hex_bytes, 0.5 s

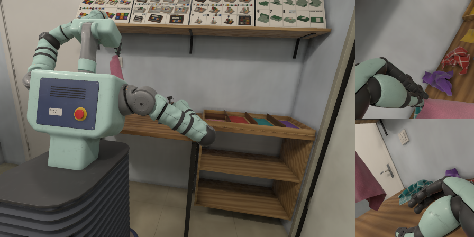R -151 223 1056, -96 27 -7, -13 -21 97, 33, tips 13 16 104, 18 62 105, 3 62 105. L -364 -67 1109, -1 99 14, -46 12 -88, 0, tips 11 -37 105, 19 -39 105, 4 -40 105. Base. Camera 1158, 2 27 96, 100 -6 0

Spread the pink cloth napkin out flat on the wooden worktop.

819964A165D0A23A2E9AB80280D8018008008008007F38008217A87A686A831528FFF800800800800800800800800800800800800
